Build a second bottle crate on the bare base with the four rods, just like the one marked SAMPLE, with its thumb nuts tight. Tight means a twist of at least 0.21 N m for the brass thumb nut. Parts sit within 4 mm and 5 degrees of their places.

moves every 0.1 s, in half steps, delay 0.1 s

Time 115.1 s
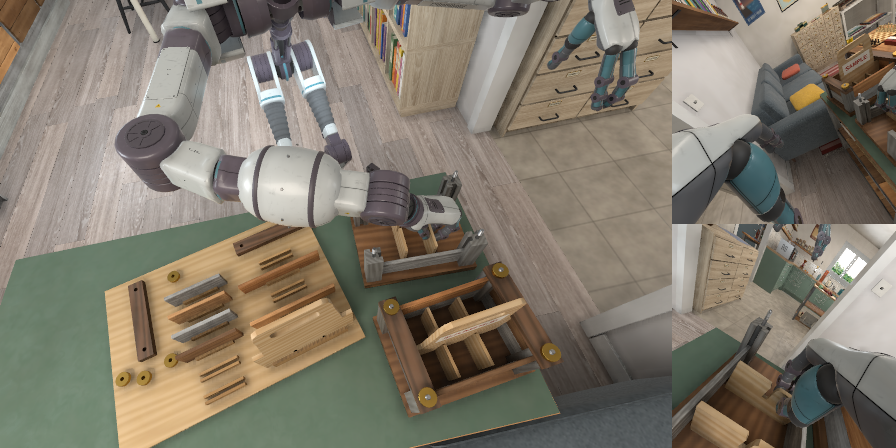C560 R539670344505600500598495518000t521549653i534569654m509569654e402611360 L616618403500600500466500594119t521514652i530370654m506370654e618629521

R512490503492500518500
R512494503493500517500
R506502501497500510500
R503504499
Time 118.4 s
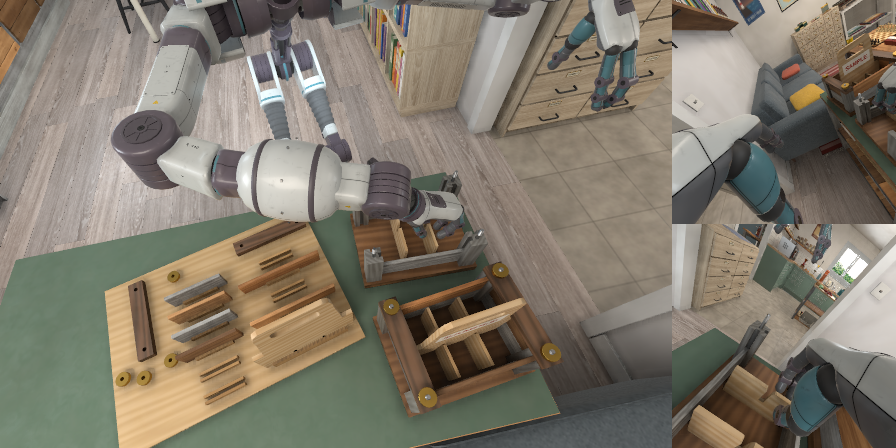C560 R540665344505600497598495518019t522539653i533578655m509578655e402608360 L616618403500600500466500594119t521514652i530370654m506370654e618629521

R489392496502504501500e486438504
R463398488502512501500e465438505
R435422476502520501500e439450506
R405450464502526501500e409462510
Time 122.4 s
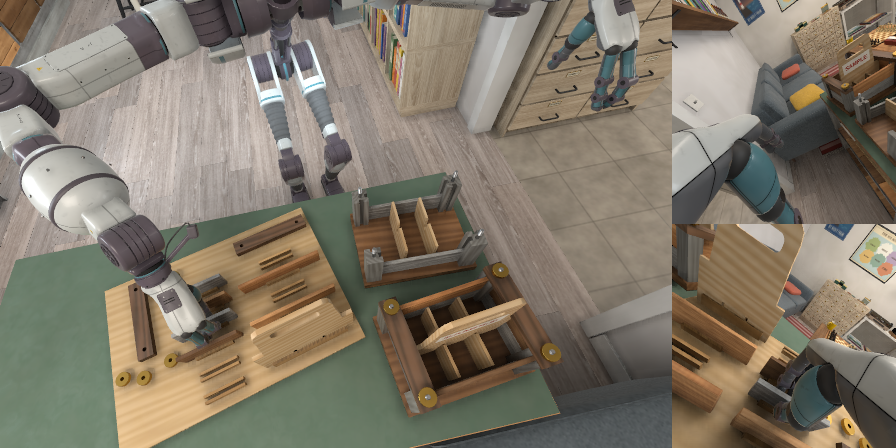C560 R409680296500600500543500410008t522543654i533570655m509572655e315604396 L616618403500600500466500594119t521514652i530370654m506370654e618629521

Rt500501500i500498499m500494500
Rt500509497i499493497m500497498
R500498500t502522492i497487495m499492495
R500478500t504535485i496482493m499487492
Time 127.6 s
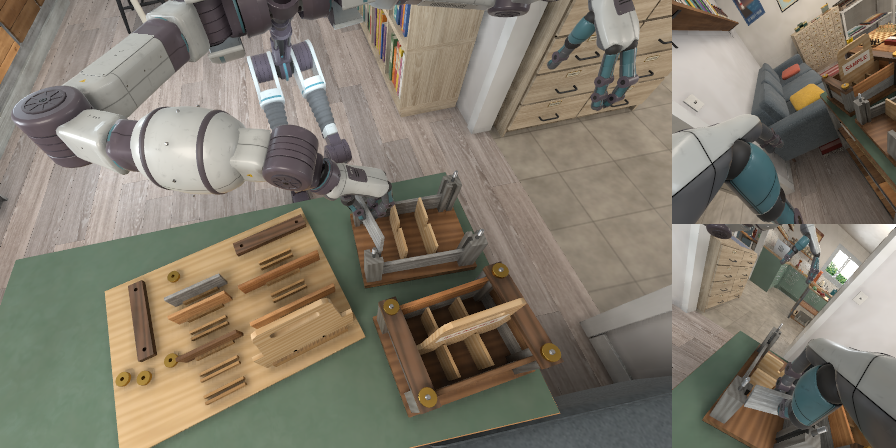C560 R502650348506600496599494514000t517548653i534565655m512570655e363597367 L616618403500600500466500594119t521514652i530370654m506370654e618629521

hold
hold
Rt513534485i497482492m503483491
hold
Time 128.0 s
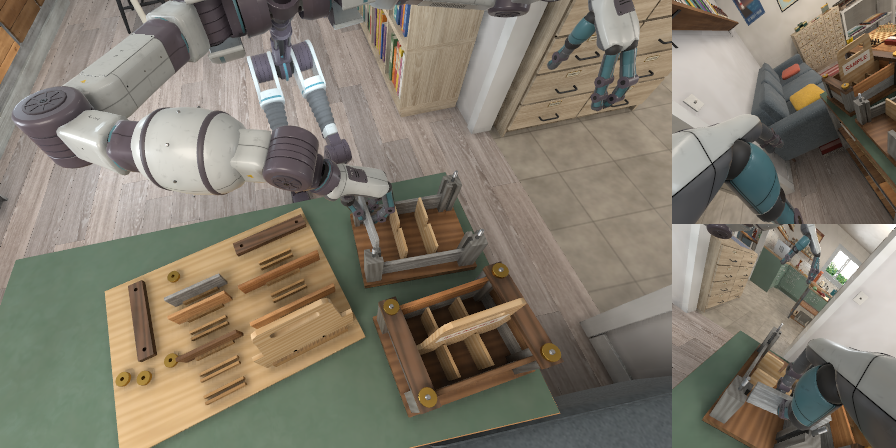C560 R502650348506600496599494514001t517546653i532567655m503569654e363597367 L616618403500600500466500594119t521514652i530370654m506370654e618629521

R498498499502502501500
R498488503512510503500
R499478506520514502500m497482490
R499486506513510501500
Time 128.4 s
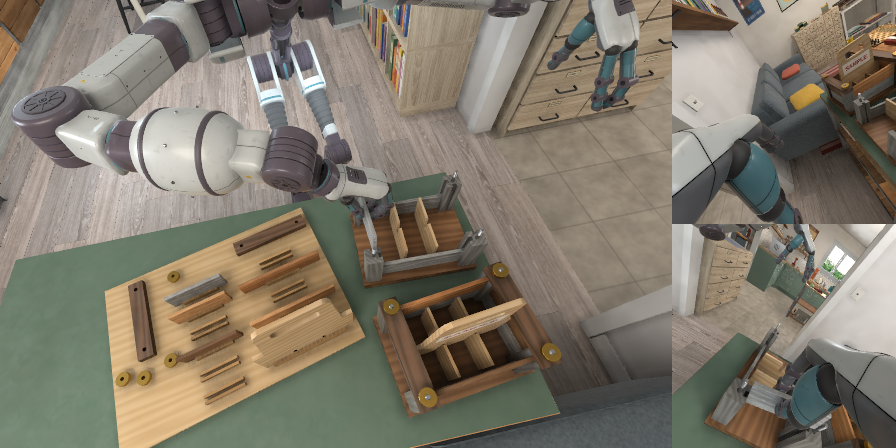C560 R502648348505600501599494509002t521546653i533567655m511569654e363596367 L616618403500600500466500594119t521514652i530370654m506370654e618629521

R500498504e499492502
R502502501 Le500500500
R501502498500498500500
R500506500500500500500
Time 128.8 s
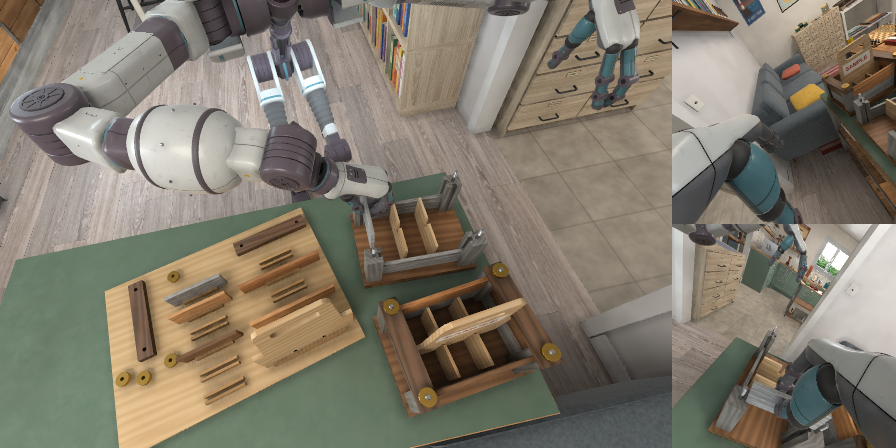C560 R502648349505600505600494506002t522545653i533567655m511569654e363595367 L616618404500600500466500594119t521514652i530370654m506370654e618628521

hold
R497500501500502500500
R497500501500504500500
R500502500
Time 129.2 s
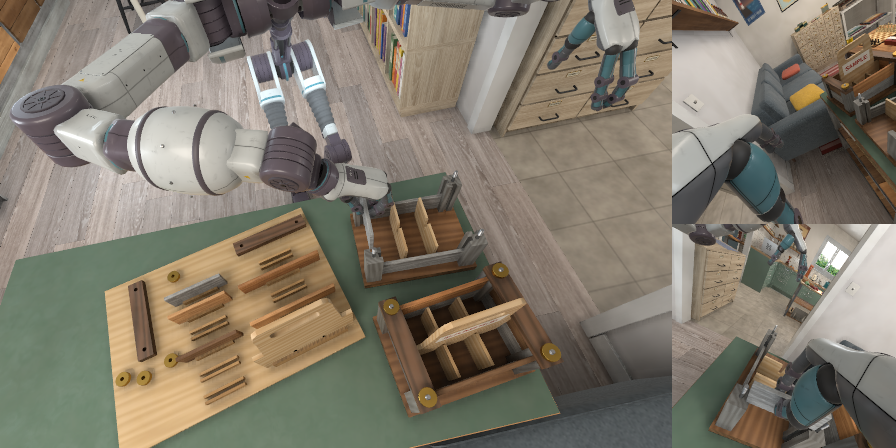C560 R501648349505600505600494506002t522545653i533567655m511569654e363596367 L616618403500600500466500594119t521514652i530370654m506370654e618629521

hold
R500504500500498500500
R500504500
R502504501
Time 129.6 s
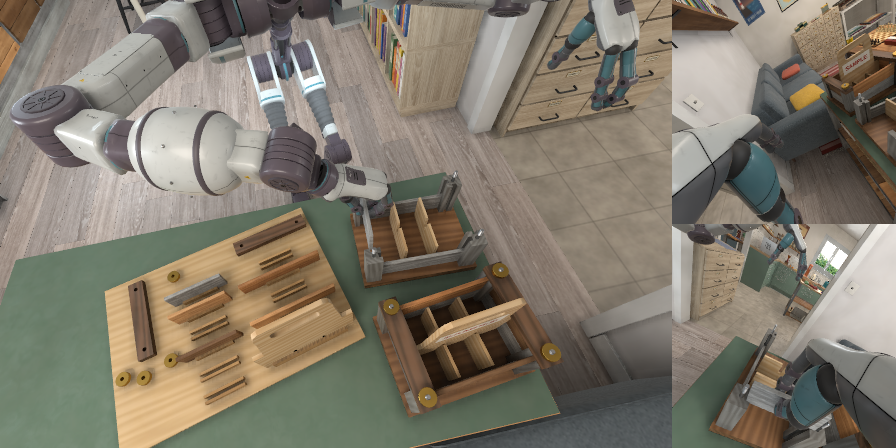C560 R501649349505600505600494506002t522545653i533567655m511569654e363596367 L616618403500600500466500594119t521514652i530370654m506370654e618629521

R502504501t509536484
R500502500
hold
hold
R501522498501500498500e500504500
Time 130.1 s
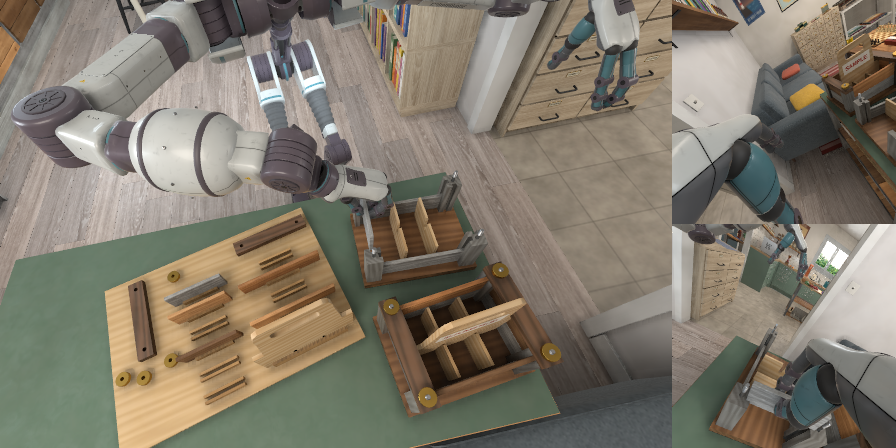C560 R502649349505600505600494506002t522545653i533567655m512569654e363597367 L616618403500600500466500594119t521514652i530370654m506370654e618629521

R500544496
R499558497
R499566497
R501574503e502534497
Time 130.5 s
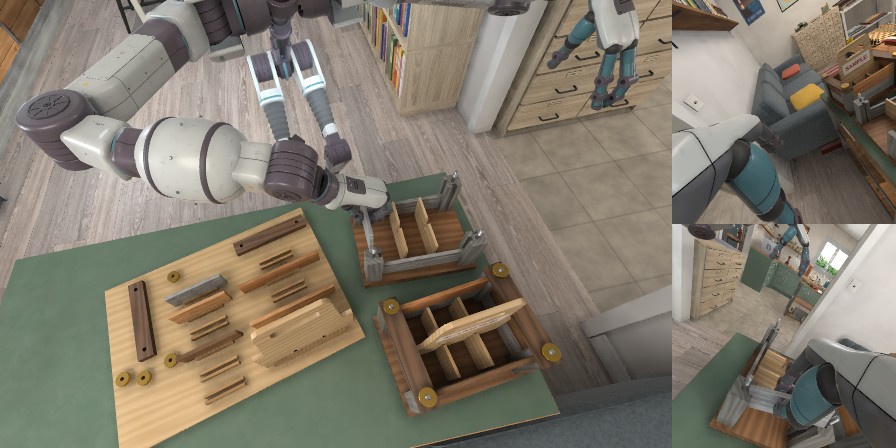C560 R502656348506600505600493506002t523545654i533567655m511569654e363600367 L616618403500600500466500594119t521514652i530370654m506370654e618629521

R502568501e501526498
R500556500e501522498
R500544500e503520499
R500538500500500500500t500536484i496481492m496486493e503518499
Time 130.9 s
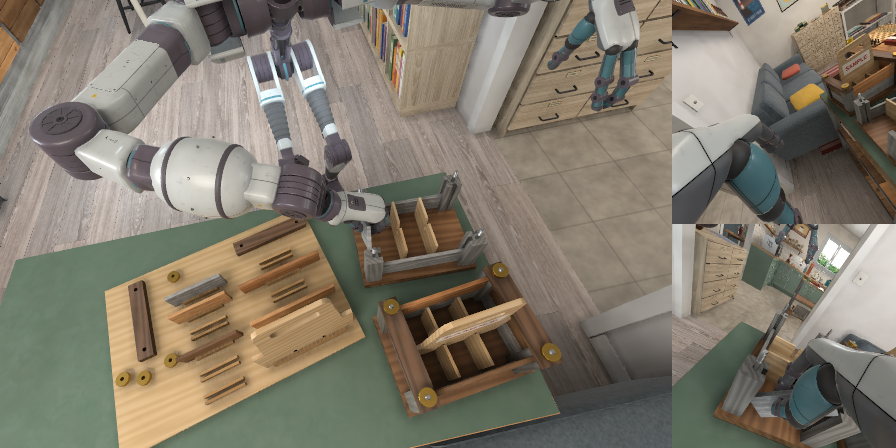C560 R502670348506600505600494506002t527545654i533567655m511568653e363606366 L616618403500600500466500594119t521514652i530370654m506370654e618629520

R500544500e503516499
R501542498
hold
hold
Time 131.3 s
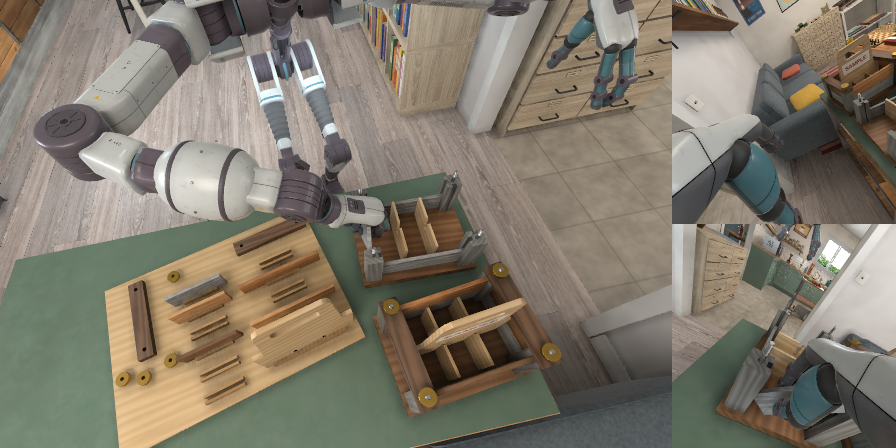C560 R501673348506600505600494506002t524545654i533567655m508568653e364607366 L616618404500600500466500594119t521514652i530370654m506370654e618629521

hold
R501516498
R500512500
R502506501
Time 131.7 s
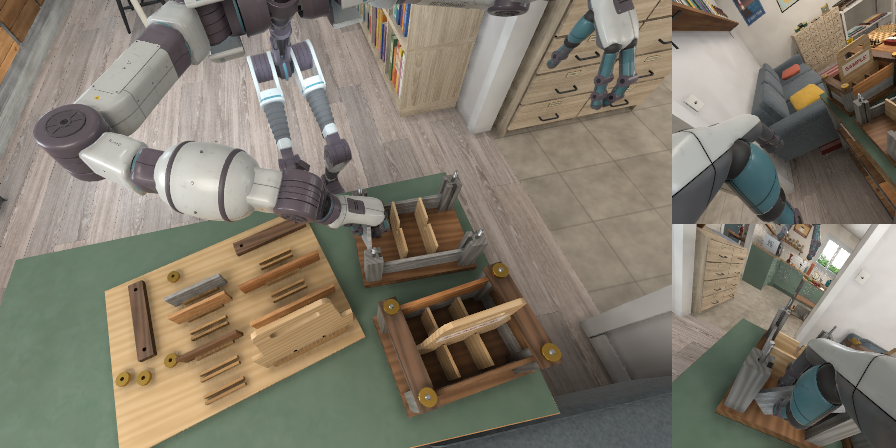C560 R501673349506600505600494506002t524545654i533567655m508568653e364607366 L616618404500600500466500594119t521514652i530370654m506370654e618629521

R502502501
R502496501
R500490500
R500486500
